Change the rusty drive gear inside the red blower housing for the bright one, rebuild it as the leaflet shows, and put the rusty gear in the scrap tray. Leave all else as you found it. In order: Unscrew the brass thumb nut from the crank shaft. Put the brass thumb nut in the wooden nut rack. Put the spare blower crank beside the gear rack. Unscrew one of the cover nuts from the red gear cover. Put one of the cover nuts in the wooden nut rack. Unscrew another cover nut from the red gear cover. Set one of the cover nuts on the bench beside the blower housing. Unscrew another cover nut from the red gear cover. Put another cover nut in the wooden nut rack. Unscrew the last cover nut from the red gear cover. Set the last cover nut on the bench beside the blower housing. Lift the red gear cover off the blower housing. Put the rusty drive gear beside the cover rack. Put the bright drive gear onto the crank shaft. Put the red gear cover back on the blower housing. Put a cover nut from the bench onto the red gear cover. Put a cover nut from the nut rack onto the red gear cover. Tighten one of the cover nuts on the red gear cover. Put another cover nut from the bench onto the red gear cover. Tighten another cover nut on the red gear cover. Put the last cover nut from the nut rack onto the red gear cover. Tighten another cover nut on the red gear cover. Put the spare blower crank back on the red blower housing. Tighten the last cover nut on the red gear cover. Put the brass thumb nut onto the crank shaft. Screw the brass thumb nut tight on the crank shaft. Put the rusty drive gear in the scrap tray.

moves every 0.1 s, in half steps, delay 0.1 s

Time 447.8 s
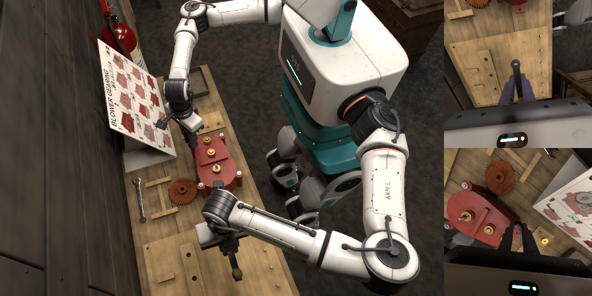C558 R456733399500600500422500563021e466663473 L489720305502600495596500529017e557646280

R502500500500458500500
hold
R500500500
R500500500500500500500
hold
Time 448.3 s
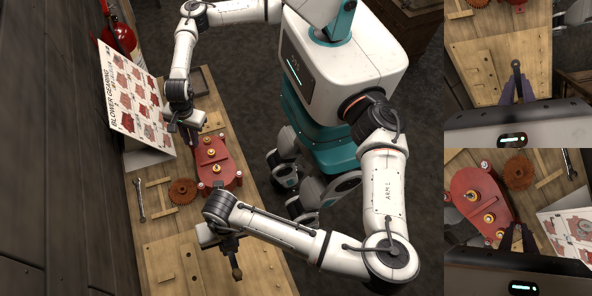C558 R457733399500600500407500537021e466663473 L489720305502600495596500529017e557646280

hold
R500500500500500500479
hold
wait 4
R500500500500526500500
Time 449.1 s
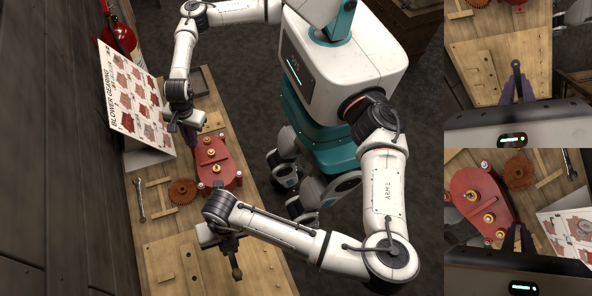C558 R456733399500600500407500537014e466663473 L489720305502600495596500529017e557646280

R500500500500574500500
R500500500500606500500
R500500500500614500500
R500500500500616500500
